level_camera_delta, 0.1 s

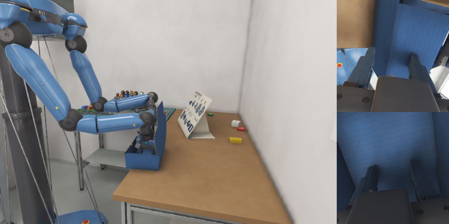R -94 488 954, 0 97 25, 99 4 -15, 56. L -89 414 1103, 2 81 -58, -10 -58 -81, 58. Base. Camera 507, 1 25 97, 100 -3 0

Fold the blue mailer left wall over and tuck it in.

R500506499500500502501 L500493484501500501505 B500500500
